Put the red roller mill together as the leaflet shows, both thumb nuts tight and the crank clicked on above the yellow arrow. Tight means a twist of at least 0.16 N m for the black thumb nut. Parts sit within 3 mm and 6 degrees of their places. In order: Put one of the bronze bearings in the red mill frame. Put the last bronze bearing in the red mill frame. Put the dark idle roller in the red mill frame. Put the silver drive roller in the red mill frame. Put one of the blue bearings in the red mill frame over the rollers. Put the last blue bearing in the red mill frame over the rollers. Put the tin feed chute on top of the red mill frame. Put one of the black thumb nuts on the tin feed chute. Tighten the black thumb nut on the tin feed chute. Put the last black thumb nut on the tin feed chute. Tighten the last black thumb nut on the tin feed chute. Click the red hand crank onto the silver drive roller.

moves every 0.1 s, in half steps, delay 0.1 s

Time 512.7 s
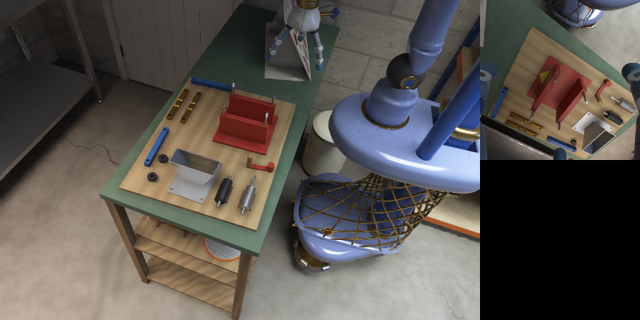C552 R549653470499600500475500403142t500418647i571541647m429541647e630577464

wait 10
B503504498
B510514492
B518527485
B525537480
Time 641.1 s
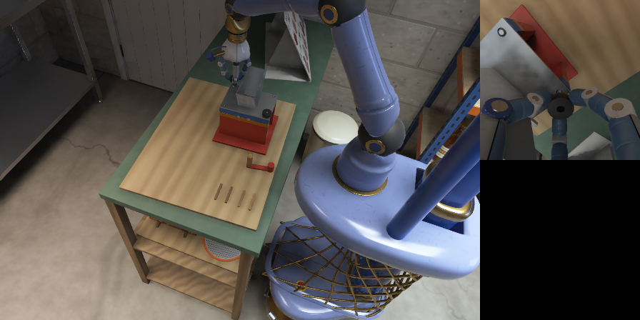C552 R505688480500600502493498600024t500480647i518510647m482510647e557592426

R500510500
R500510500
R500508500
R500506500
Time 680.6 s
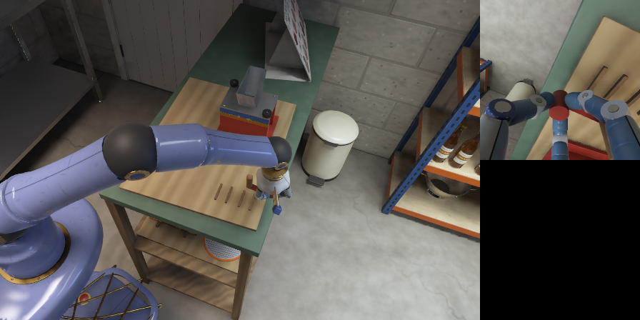C552 R534713384511597522411499545015t500484646i513508646m485509646e461616342

B492549427
B492551424
B492553422
B492555419
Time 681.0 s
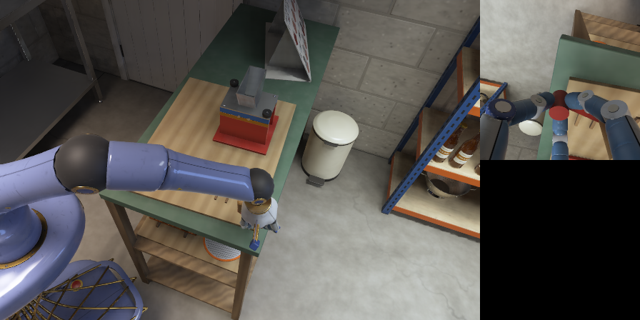C552 R524712359515597519423499564015t500484646i513508646m485509646e445617335

B492556418
B492557416
B492557416
B492556417
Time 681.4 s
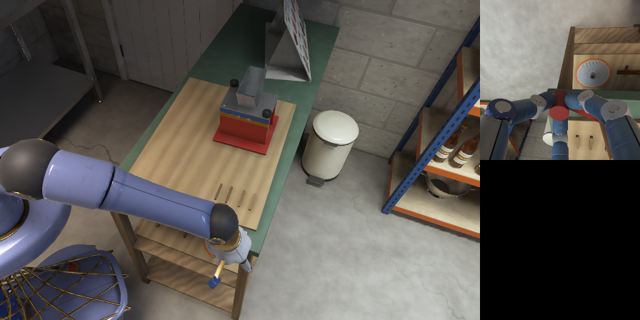C552 R508712335520597515442499581015t500484646i513508646m485509646e425617331

B492556416
B492556417
B492555419
B492554421
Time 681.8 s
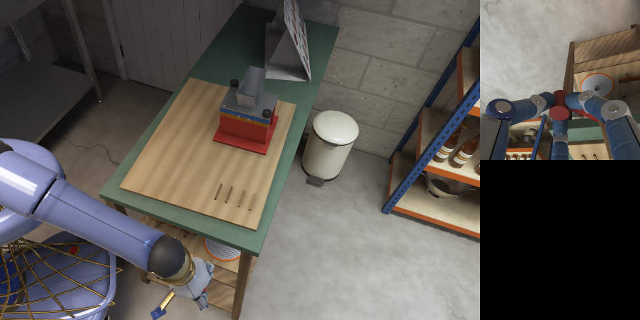C552 R486712316523597509464499593015t500484646i513508646m485509646e404617333

B492552423
B492549427
B492547430
B493545435
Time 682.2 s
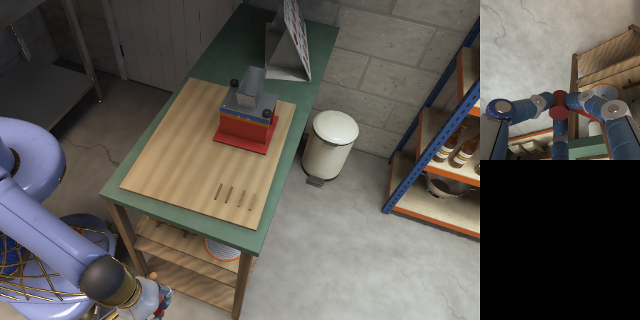C552 R462712303524597504486499599015t500484646i513508646m485509646e386616338

B493542439
B494538444
B494534448
B494531454
